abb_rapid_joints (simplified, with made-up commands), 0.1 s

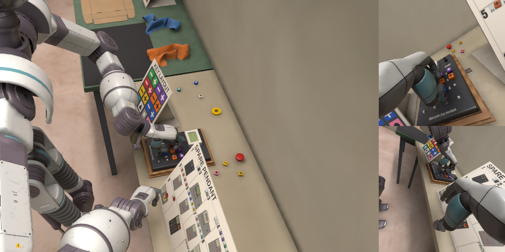R joints 31 90 -73 133 49 -16 3, 308 -293 877, 4 5 -100, 58 81 6, 70, tips 21 13 153, 30 103 155, 6 104 155. L joints 43 33 -85 122 -8 -91 89, 460 -7 829, 18 1 -98, -98 -7 -18, 8, tips 24 -39 131, 26 -80 136, 8 -54 93. Torso joints 569. Base. Camera 275 -1005 2094, 17 65 -74, 97 -24 1
T_ROB_R: MoveAbsJ [30.8,89.7,-73.4,133.4,49.3,-16.4,2.7], v10, fine, tool0;
T_ROB_R: g_MoveTo 69.9;
T_ROB_R: Set_thumb [21.3,13.1,153.3];
T_ROB_R: Set_index [29.8,103.3,154.9];
T_ROB_R: Set_middle [5.8,103.6,154.5];
T_ROB_L: MoveAbsJ [42.7,33.1,-85.1,121.8,-8.3,-90.9,88.8], v10, fine, tool0;
T_ROB_L: g_MoveTo 8.2;
T_ROB_L: Set_thumb [23.7,-38.6,131.3];
T_ROB_L: Set_index [25.8,-80.4,135.7];
T_ROB_L: Set_middle [8.5,-53.9,92.5];
Set_torso [569.3];
Set_base [0.0,0.0,0.0];

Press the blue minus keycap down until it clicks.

T_ROB_R: MoveAbsJ [30.8,89.8,-73.3,133.5,49.0,-16.3,2.9], v10, fine, tool0;
T_ROB_R: Set_thumb [21.4,12.8,153.3];
T_ROB_R: Set_index [29.8,103.5,154.9];
T_ROB_R: Set_middle [5.8,104.0,154.5];
T_ROB_L: MoveAbsJ [42.9,33.2,-84.7,122.9,-8.6,-92.0,88.2], v50, fine, tool0;
T_ROB_L: g_MoveTo 15.4;
T_ROB_L: Set_thumb [24.7,-31.6,136.9];
T_ROB_L: Set_index [25.8,-81.5,135.7];
T_ROB_L: Set_middle [8.5,-54.0,92.7];
